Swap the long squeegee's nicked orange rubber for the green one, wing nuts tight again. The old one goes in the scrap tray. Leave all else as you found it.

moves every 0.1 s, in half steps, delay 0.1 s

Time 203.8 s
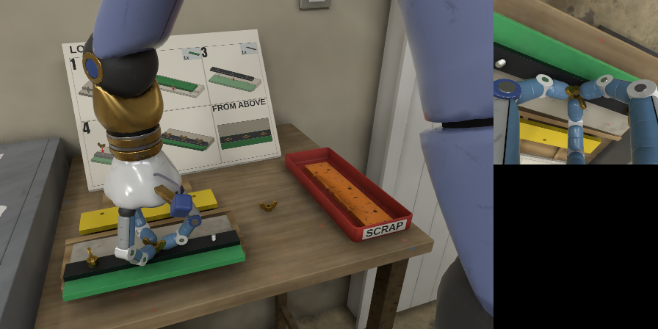C527 R466579346500600500400500491011t500484631i512507632m491505630e513460311

R502498503502616499500
R501498502500618500500
R501498502500618500500
R502498499500616500500
R500498500500614500500
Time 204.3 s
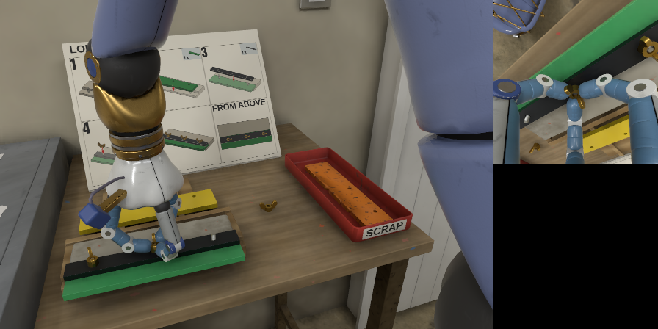C527 R467580347500600500444500583010t500484631i512506632m491504630e508459307

R499498498500616500500
R497498500500616500500
R497498500500618500500
R496498501500618500500
R494498499499616498500
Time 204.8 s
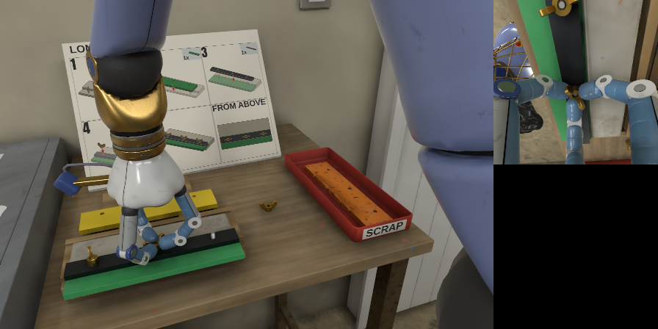C527 R468580347499600500543501590010t500485631i511506632m490504630e503459302

R496498498500614497500
R495498496502616499500
R496498498500596500500t500501499i494496495m504499497
R496498498500560500500t500496501i501500498m497503500
R497498500500526500500t500489503i509505500m489507502
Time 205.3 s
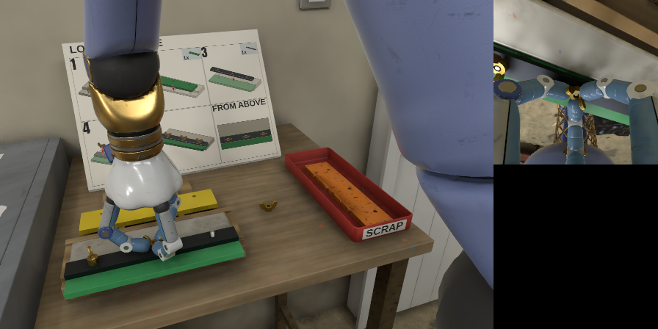C527 R467580346500600500600500506010t500485630i512507632m490505630e498460298

Rt500488504i512506501m486508502
R500498500500474500500t500490501i512506501m488507502
R501500502500428500500t500496500i506503501
R501500502500396500500t500499499
R501500502500386500500
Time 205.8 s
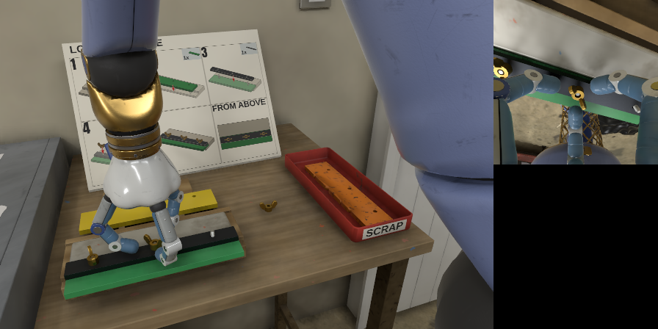C527 R467579346499600500597501523038t500472633i524514632m477513632e499460298

R501500502500384500500
R501500502500384500500
R500500503500384500500
R500498503500384500500
R498498501500384500500
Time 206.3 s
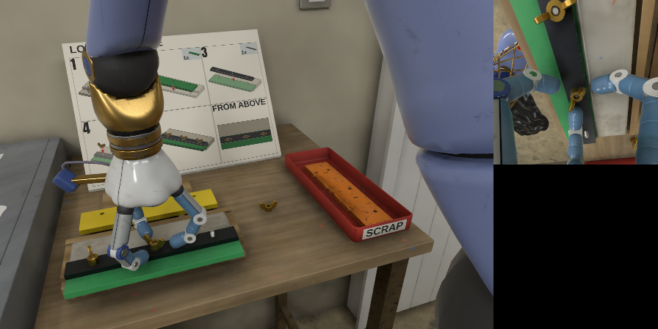C527 R467579347500600500519500598039t500473633i524514633m476514632e504459304

R500500500500382500500
R500500500500384500500
R500500500499384498500
R500500500499384498500
R500500500500386500500
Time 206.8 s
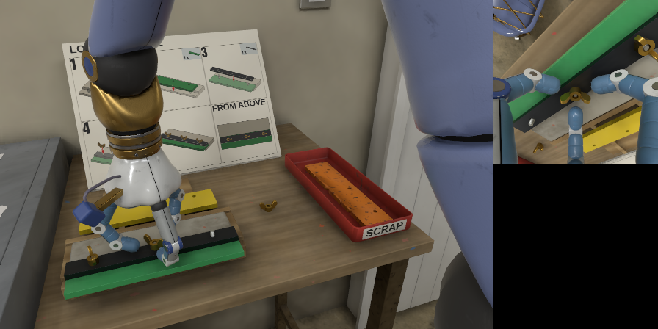C527 R466579347501600500424501565039t500473633i524514633m476514632e509460308

R500500500500384500500
R499500498500384500500
R500500500500384500500e525504526
R502498499498384501500
R503498500497384500500
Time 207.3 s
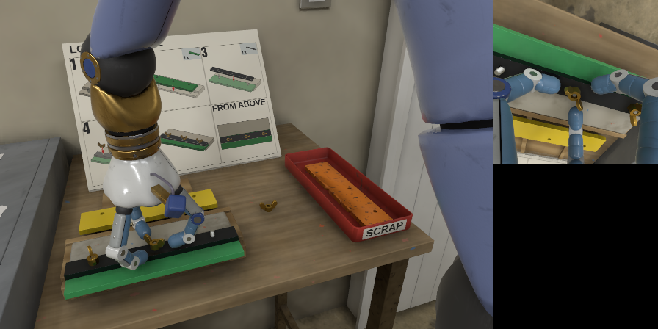C527 R466579347500600500403501476039t500473633i524514633m476514632e513460313

R503500500500384500500
R500500500500384500500
R503500500500384500500
R501500502500384500500
R501500502500386500500
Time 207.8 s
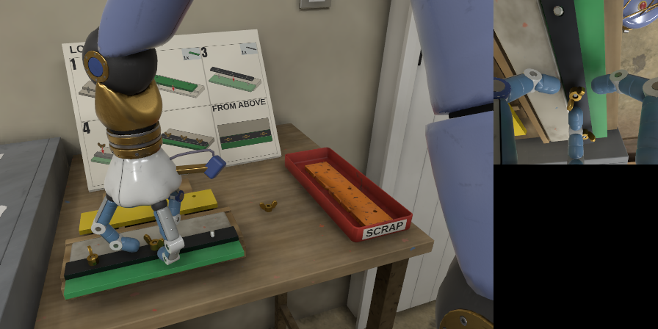C527 R466579347501600500473500404039t500473633i524514633m476514632e519462319

R501500502500386500500
R500500500500384500500
R498500501498406501500t500507500i495497500m505497500
R498500501498442501500t500512500i490495500m510494500
R501500502500474500500t500512500i490494500m510494500
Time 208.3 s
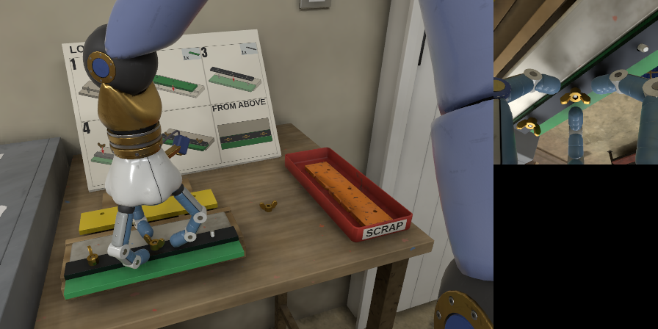C527 R467579347500600500566500425038t500474633i523513633m476514632e525465326

Rt500510500i490494500m510494500
Rt500497499i499499499m501500499
Rt500498497i499499497m501499497
Rt500500496i497498495m504498495
R499500498500526500500t500500498i499500498m501499498
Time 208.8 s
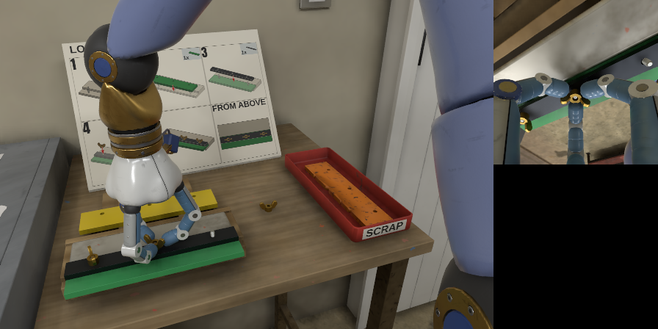C527 R467579347500600500575500433018t500482632i514508632m486508632e526466326

R499498498500570500500t500503499i497499499m503498499
R499498498501604502500i499500501
R499498498501614502500t500503500i498500500m503498499
R500500497500616500500t500502500i496500499m503498499
R500500500500472500500i496499498m504498498
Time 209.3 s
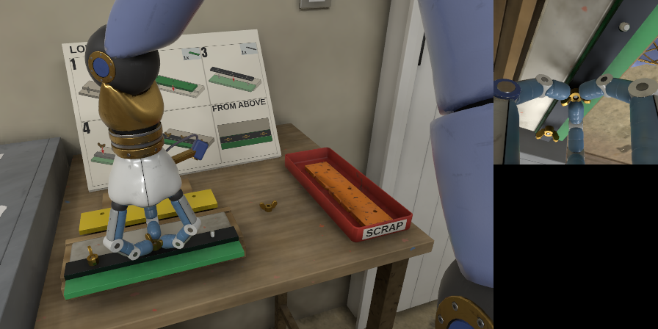C527 R467579347500600500521500402014t500484630i513505630m488507630e522463322

Rt500503499i494499498m505497498
hold
Rt500503499
hold
R500502500500510500500t500503498i495499497m506497496
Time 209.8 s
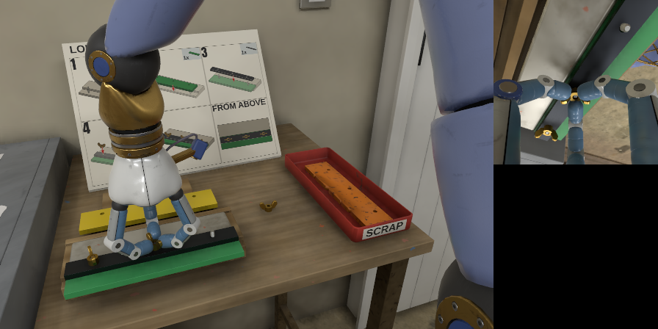C527 R467579347500600500532500405011t500486631i511505630m488507631e523463322

R498502501500544500500t500504498i494498497m507496496
R498504501500578500500
R498504501500600500500
R500502500499612498500m506495496
R500502500499618498500i492501496
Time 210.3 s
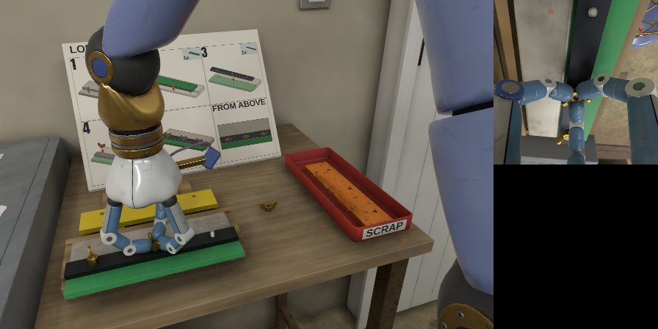C527 R467579347500600500485500401009t500488630i512503630m489508630e520462319

R497502500500618500500
R497502500500618500500
R496502501500618500500
R497502502500618500500m506495496
R495502504500618500500i491502496
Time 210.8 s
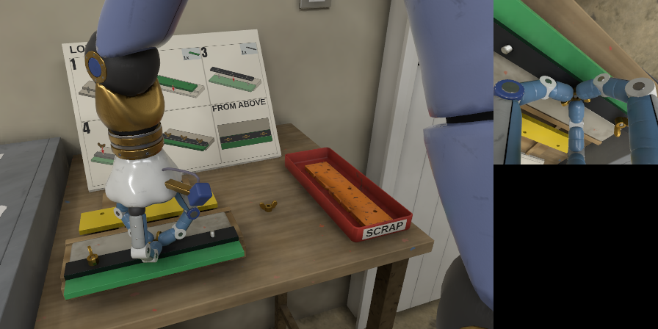C527 R466579347500600500403500474009t500488630i512503630m489507630e513460312

R495502504499618498500
R495502504500618500500
R496502505500616500500i491503496
R496502505500618500500t500502499i491504497
R496502505500618500500
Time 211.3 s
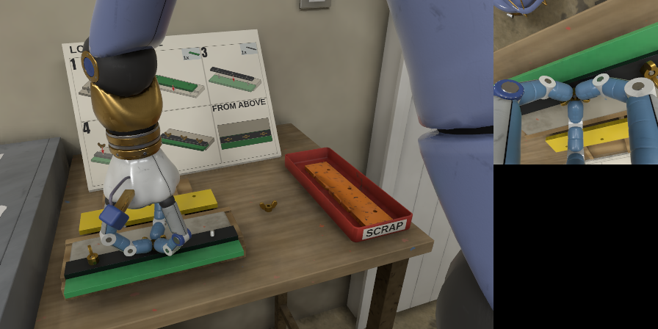C527 R466579348500600500429500571009t500487630i511502630m488507631e507459308

R496502505500618500500
R496502505500616500500
R498502504500618500500
R499502506500618500500
R499502506500618500500
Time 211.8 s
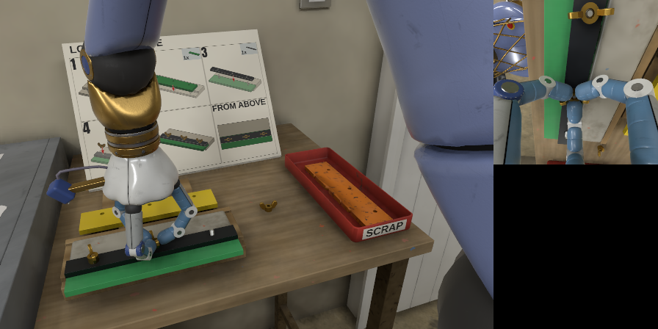C527 R466579348500600500527500596009t500487630i510503630m487506631e502460304

R499502506500618500500
R500502503500618500500
R501502502502616499500t500501500m509496495
R501502502502606499500i496501498m506497497
R501502502500572500500i499500499m502499499
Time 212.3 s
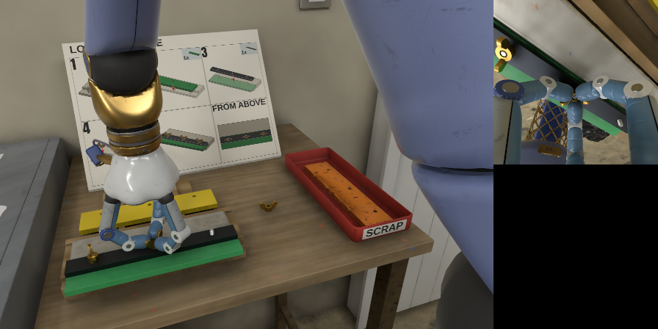C527 R466579349500600500594500535009t500488630i509504630m487507631e498460300

R501502502500536500500t500499500i501500500m499500500
R500502503500514500500t500498500i501501500m498500500
R498502501500490500500t500497500i502502500m498500500
R499500498500444500500t500496500i502502500m498501500
R499500498500404500500t500492501i508506501m494503500
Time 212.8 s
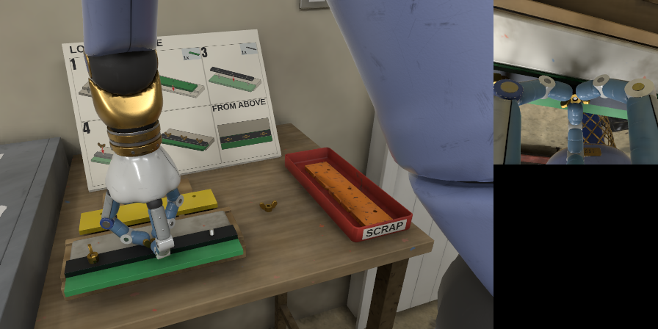C527 R466579349500600500600500504012t500486630i511504630m485508631e496461299

R500500500500388500500t500489502i511508502m489507501
R500500500500384500500t500490502i510508502m492505501
R500500497500384500500t500492502i507505502m496503501
R500498497500384500500t500496501
R499500498500382500500t500499500
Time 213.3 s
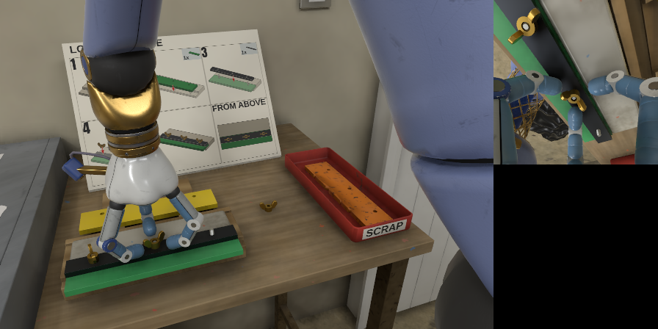C527 R466580349500600500545500589038t500473633i522513632m476513632e502460303

R500500500500384500500i501501500
R500500500498384501500t500501500
R502500499498384501500
R500500497500384500500
R499500498500384500500
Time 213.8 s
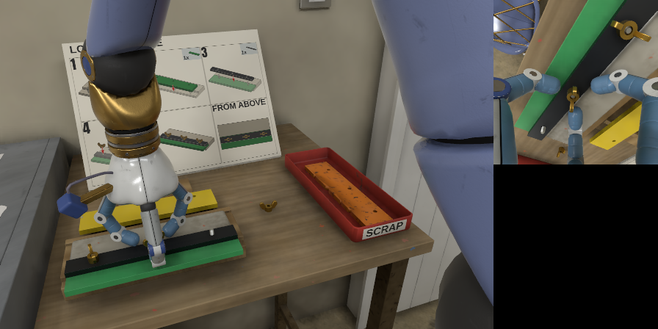C527 R466580349500600500453500589039t500473633i524513632m476513632e506460307

R500500500499382498500
R501500502499384498500
R500500500500384500500
R500498497500384500500
R502498499500384500500
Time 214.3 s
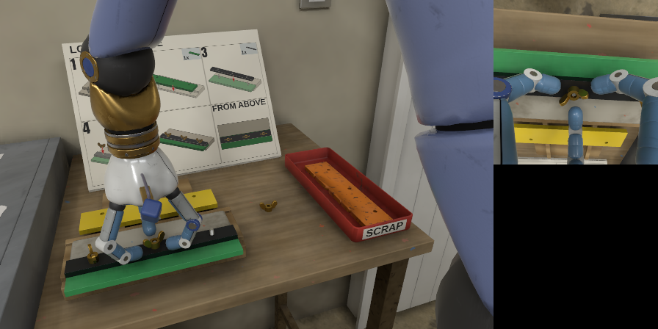C527 R465580348500600500400500493039t500473633i524514632m476513632e512460313

R502500499500382500500
R500500500500384500500e528508527
R502500499500384500500
R502500499500386500500
R503500498500384500500
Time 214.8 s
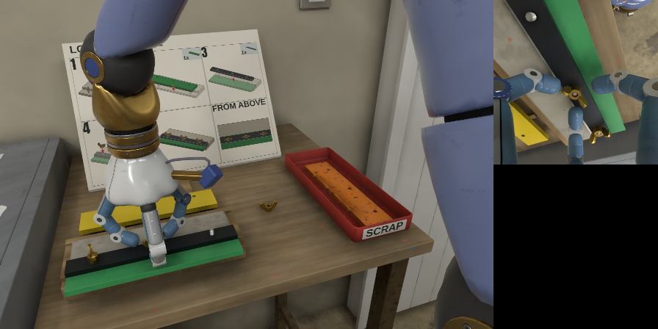C527 R466579348500600501457501410039t500473633i524514632m476513632e518462319

R502500499500384500500
R503500500500384500500
R501500502500384500500
R501500502500396500500t500504500i497498500m503499500
R501500502500430500500t500509500i492495500m508496500
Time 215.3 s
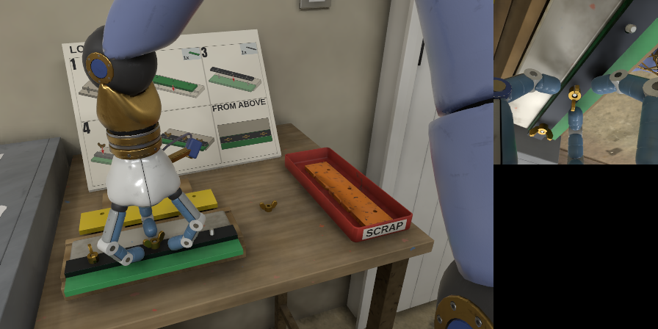C527 R466579347500600501548501413039t500473633i524514632m476513632e524465324

R500500500500466500500t500512500i490494500m510494500
Rt500510500i490494500m510494500
Rt500503500i499500500m504498500
Rt500497499i498499498m501500498
Rt500498497i496497495m503499496
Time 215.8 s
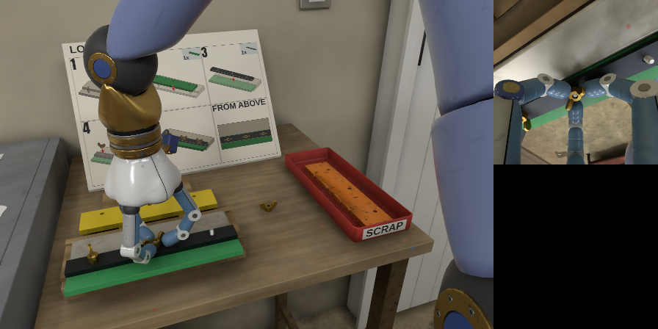C527 R466580348500600501575501433017t500485633i515509633m486508633e526466327

Ri495496495m503498496
Rt500498499i499499498m499500499
R500498500498500501500t500493501i507503501m492504502
R502498496t500490502i511505502m488506503
R504500495t500492502i511505502m490506503
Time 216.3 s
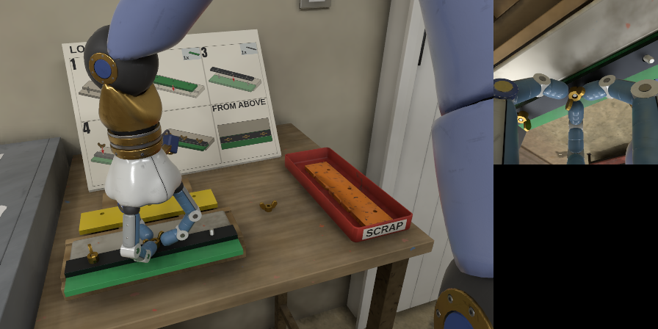C527 R466580347500600500574501433019t500481631i514509630m486508630e526466327

R504500492500496500500i507503501
R504500492t500504501i496498501m504498501
R504500495499504498500i490495500m510494500
R500500497499512498500t500507500i490494500m511494500
R499500498500510500500t500510500i490494500m507496500
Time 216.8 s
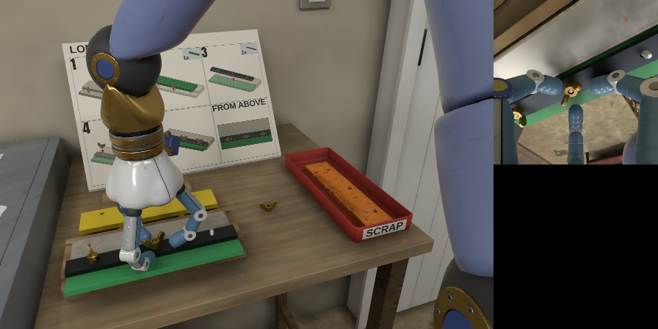C527 R467579346500600500575500434030t500476633i520511633m481511633e527465326

Rt500510500i496497500m505497500
Rt500498500i498499500m501499500
Rt500497498i499500498m503498498
Rt500498497i496497496m505497496
R500500500500514500500t500506497i492495495m508495495
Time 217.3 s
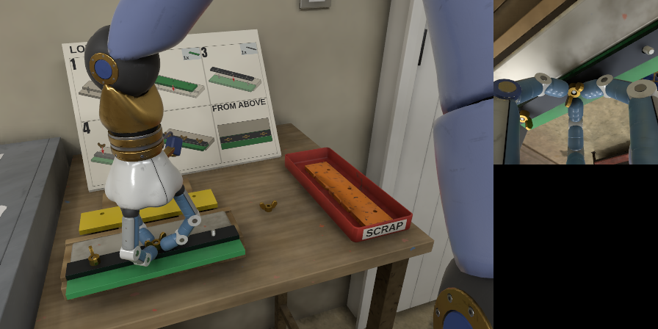C527 R467579346500600500572500430015t500481633i512507633m489507633e526465325

R500500500500554500500t500508497i491494495m509495495
R500500500500496500500t500507497i491495494m508496495
Ri491495494m506496496
Ri490495493
hold
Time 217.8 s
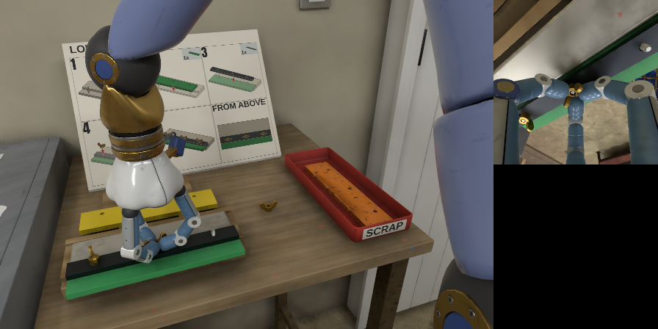C527 R467579346500600500570500429008t500483632i510506631m493504630e526465325

hold
R497500500500544500500t500507496i491494493m507496495
R497500500500590500500t500508495i489493492m509496494
R497500500500612500500t500509495i488492491m509495493
R497500500500612500500i488492490
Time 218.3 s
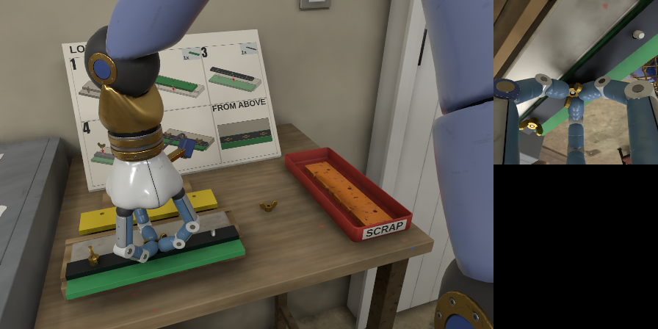C527 R467579346500600500546500411008t500483632i510506632m494504630e524464323

R498500501500612500500t500509494
R498500501500614500500
R500500500499616498500
R500500500499616498500
R500500503500614500500
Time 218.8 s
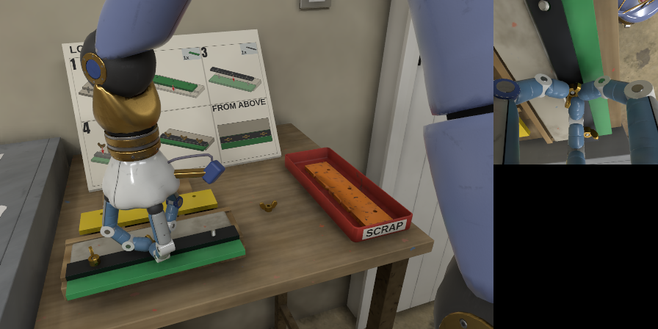C527 R466579346500600500439500421008t500483632i510505632m494505630e516461316

R501500502500614500500
R500500500500614500500
R502500499500616500500
R500498500500616500500i487494490m508493493
R501498502500614500500
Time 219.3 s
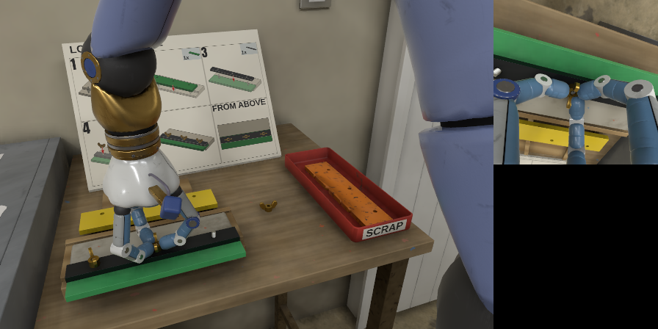C527 R466580347500600500401500512008t500483632i510505632m494505630e511460311

R501498502500614500500
R501498502500614500500
R501500502499616498500
R500500500499614498500
R498498501502614499500
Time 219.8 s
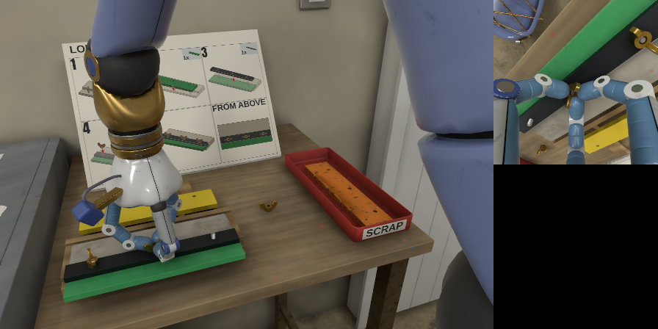C527 R467580348500600499460501592008t500483632i510505632m494505630e506459306

R497498500502616499500
R497498500500614500500
R497498500500614500500
R497500500502614499500t500508495m510492491
R497500500502616499500
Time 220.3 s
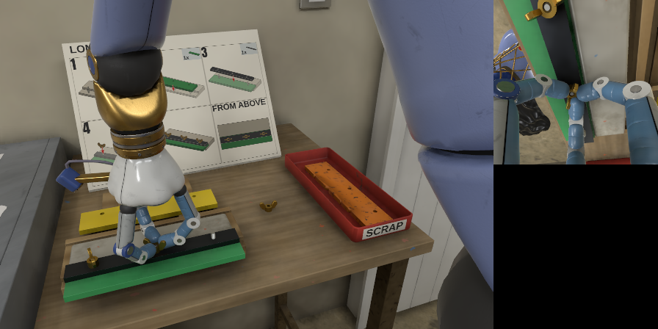C527 R468579347500600499550501587008t500483631i508505632m492505631e503459303

R496500501500614500500
R494500499500616500500
R496500498500614500500
R495500496502614499500
R496500498502616499500
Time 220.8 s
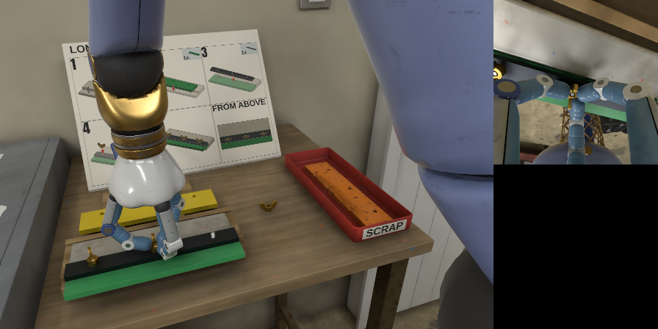C527 R468579346499600500600501491008t500484631i508506632m492506631e497460296

R494500499500608500500
R494500499500568500500t500506496m510489490
R496500498500526500500
hold
hold
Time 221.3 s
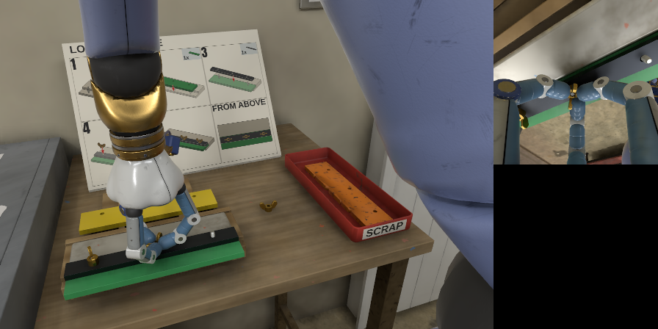C527 R467579346499600500575501434008t500484631i509505632m493506631e494461294

R500500500500500500500
Ri488495490m510489490
hold
hold
R500500500500500500500
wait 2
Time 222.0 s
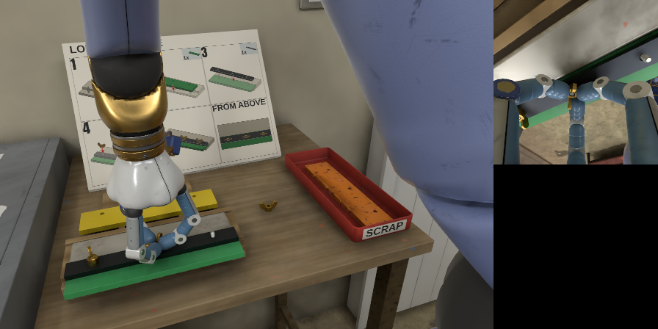C527 R468579346499600500575501434008t500484631i508505632m493506631e494461294

Ri488496490m510488489
Rt500507497m510490490
R498500501499488498500t500503499i494498496m505494496
R496500501499472498500t500499500i501500500m501500500
R496500501500472500500i501500500m499501500
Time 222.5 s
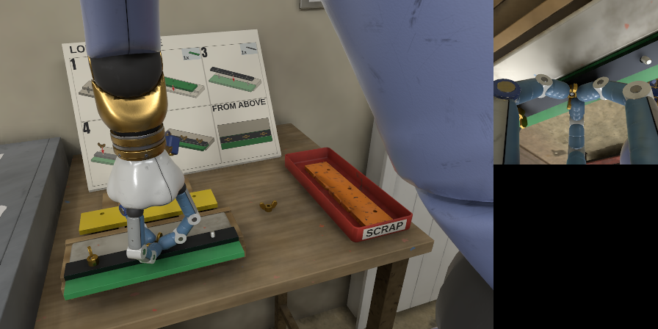C527 R468579346500600500579500438008t500484631i508506632m492506632e494461294

Rt500498500i502500500m498501500
Rt500497500i502500500m497501500
R500500500t500496500i503501500m496501500
R500498500500470500500t500491501i512506500m487506501
R500498500500424500500t500490502i517508500m482508501
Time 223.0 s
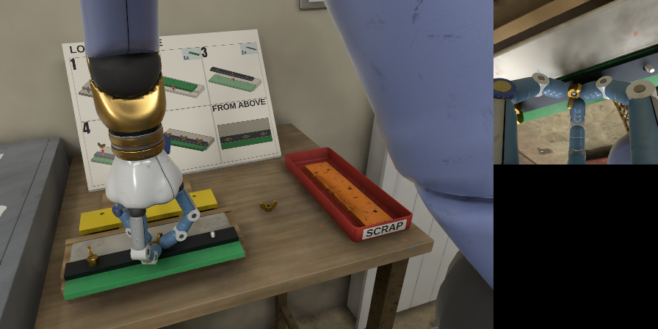C527 R467579346499600500585501447015t500480631i511507632m490508632e495461294

R500500503502392499500t500494501i512506500m486506500
R501500504500382500500i505503500m494502500
R501500502500382500500i500500501
R501500502500380500500
R500500500500380500500
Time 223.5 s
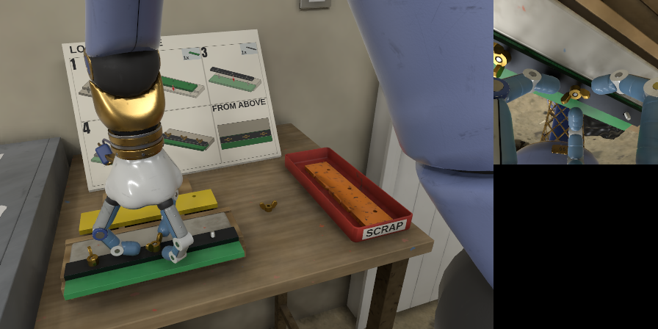C527 R467579347500600500591500541040t500472632i524514632m476514632e499460299

R498500501500380500500
R498500501500382500500
R498498501500382500500
R498498501498382501500
R500500500498382501500
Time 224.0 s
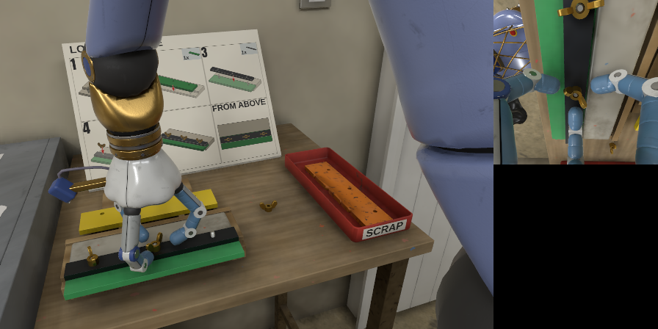C527 R467579347500600500507500600039t500472632i523513633m476514632e504459303

R500500500500380500500
R498500501500380500500
R498500501500382500500
R498500501500382500500
R500500500500380500500
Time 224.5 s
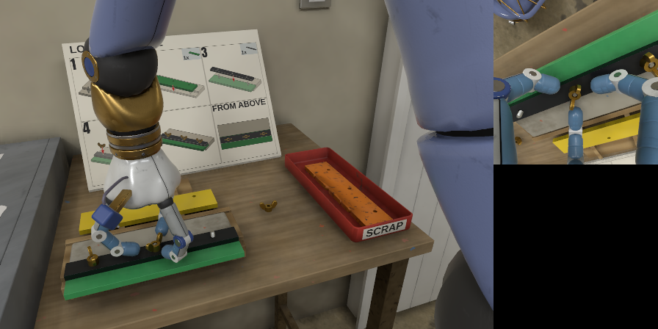C527 R466579347500600500415500553039t500472632i523513633m476514632e509459308

R500500500500380500500
R500500500500380500500
R499500498500382500500
R497498500500382500500
R498498501500380500500
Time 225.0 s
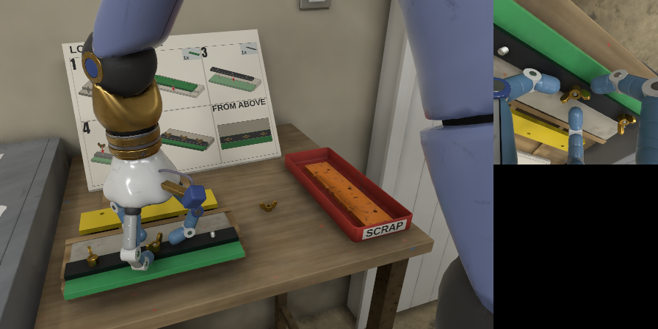C527 R466579347500600500413500451039t500472632i523513633m476514632e513460313

R500500500500380500500
R499502498500382500500t500501500i499500499
R499500498500406500500t500506500i494497499m505497500
R502500499500444500500t500512500i489494500m510495500
R502500499500478500500t500511500m510494500
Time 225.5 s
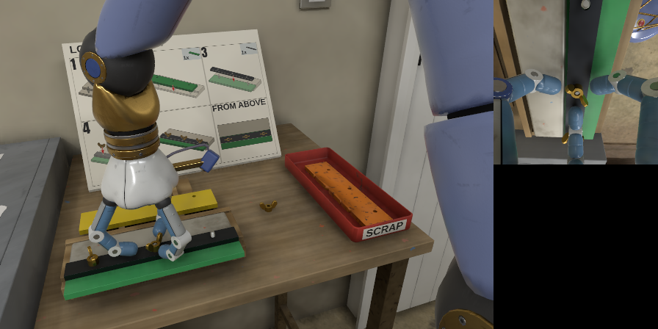C527 R466579347500600500493500400030t500478633i519511632m479512632e519462319

R500500500500494500500t500509500i491495500m510494500
Rt500506500i495497500m504498500
Rt500502500i499500500m504498500
Rt500503499i500500499
R500500500500528500500t500501498i495497497m504498498
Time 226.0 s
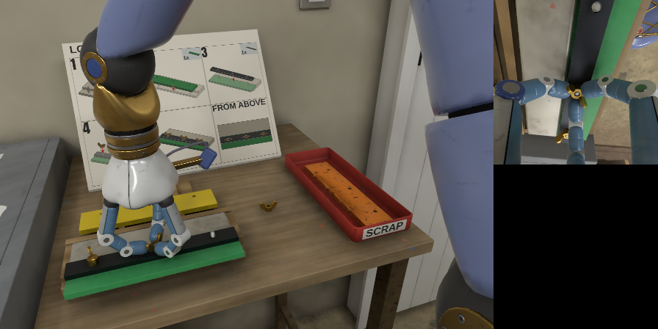C527 R466579347500600500496500400013t500485633i513508634m489507633e519462319

R502500499500572500500t500505496i490493493m508495494
R502500499500602500500t500505495i489493492m508495493
R502498499500612500500t500506495i489493492m508496494
R503498500500614500500t500507495i488493491m509496493
R503498500500612500500t500508495i486492490m510496493
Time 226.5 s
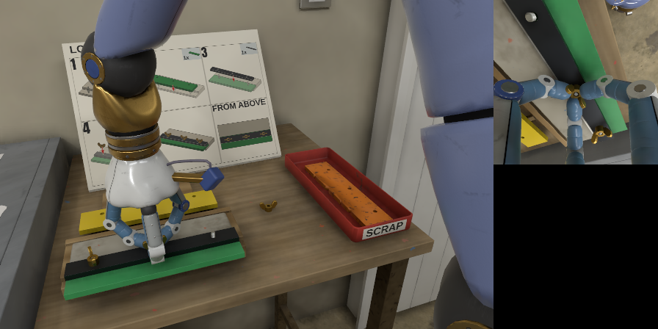C527 R466580347500600500430500428009t500486632i512507632m491504630e516461316

R503496500500612500500
R503496500500612500500
R502496499500612500500t500508494
R502496499500612500500
R503496500502612499500
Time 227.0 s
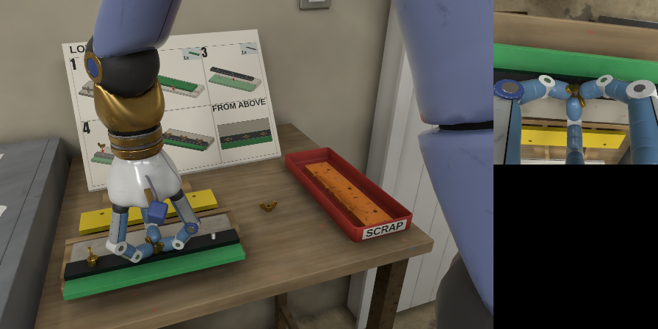C527 R467580347500600499402500521009t500486632i512507633m491503631e511459310

R502496499502612499500
R502496499500612500500
R502496499500612500500
R500498497500612500500
R500498497500612500500
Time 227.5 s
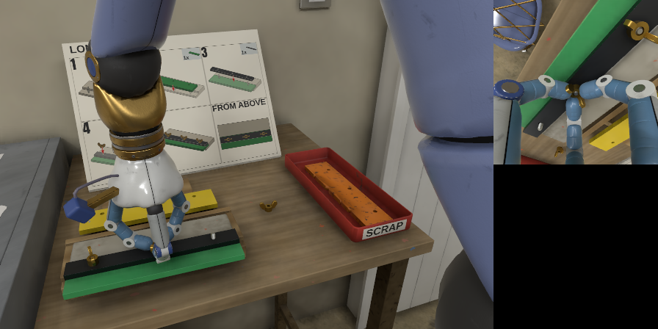C527 R467579347500600500467500594009t500486632i512507633m491503631e507459306

R499498498500612500500
R498496497500612500500
R498496497500610500500
R496498498500612500500
R496498498500612500500
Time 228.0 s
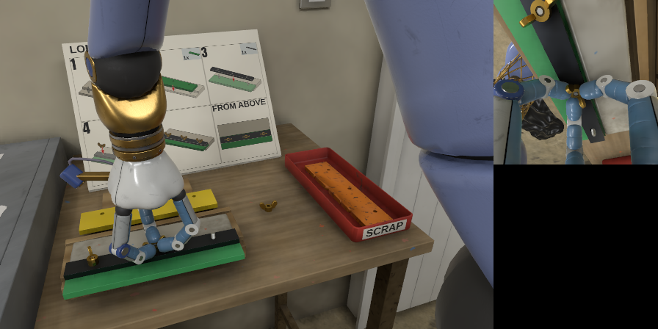C527 R468580346500600500562500578009t500486632i512507633m491503631e502459301

R496498498500612500500
R494498499500612500500
R496498501500614500500
R497498502500586500500
R497498502500542500500
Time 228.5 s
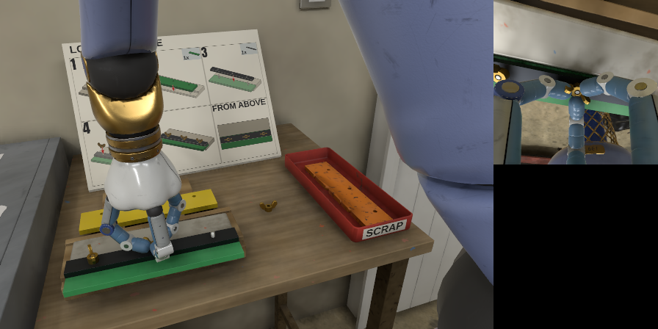C527 R467579345500600501600500491009t500486632i515505633m494505629e497460296

hold
R501500502500496500500t500507495i483494490m505496495
hold
hold
hold
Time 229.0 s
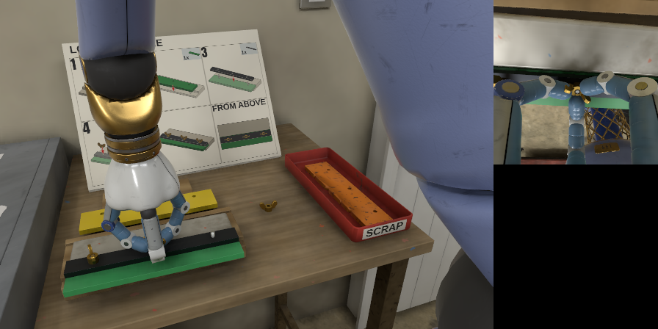C527 R467579345500600501599500484009t500487632i516505633m495504629e496460295

hold
R501500502498480501500t500506495i485495490m504497496
R501498502498464501500t500499498i492499494m497501499
R501498502500472500500t500491500i503505498m487507502
Rt500486502i509508500m483510504
Rt500486503i510508501
